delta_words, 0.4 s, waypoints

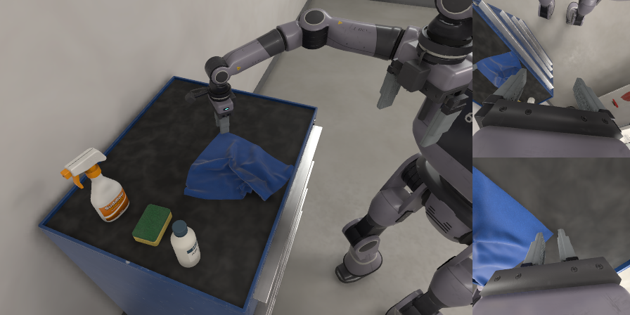R -67 700 757, 0 100 0, -39 0 92, 28. L 282 368 405, 0 100 0, 39 0 -92, 94. Camera 1595, -2 75 66, 100 3 0

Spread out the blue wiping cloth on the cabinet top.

R down 15 near 2 tipaway 0 close 18
